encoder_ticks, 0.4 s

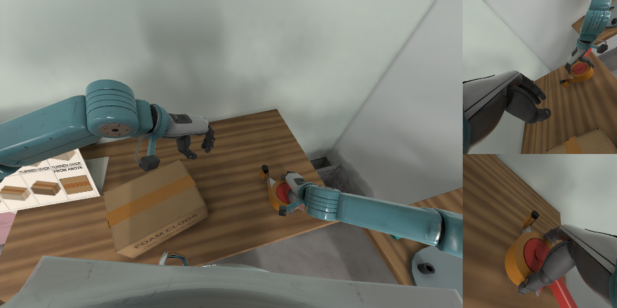R joints 42 46 -86 111 6 -63 80, 388 -170 880, 0 -1 -100, 100 10 0, 96, tips 16 -10 123, 21 109 122, 4 106 125. L joints 57 50 -61 133 55 -68 28, 384 104 1113, 5 -5 -100, -68 73 -7, 21, tips 15 -29 124, 21 -65 126, 4 -65 125. Torso joints 449. Base. Head 4 54. Camera 103 5 1497, 59 4 -81, 7 -100 0
2520,2567,1071,3317,2117,1330,2959,96,16,-10,123,21,109,122,4,106,125,2695,2619,1352,3556,2669,1276,2372,21,15,-29,124,21,-65,126,4,-65,125,449,0,0,2048,2094,2662

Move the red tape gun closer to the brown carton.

2582,2553,1019,3288,2178,1455,2810,87,14,20,125,20,85,127,4,85,126,2695,2620,1352,3556,2670,1276,2372,22,15,-29,124,21,-65,125,4,-66,125,449,0,0,2048,2092,2663
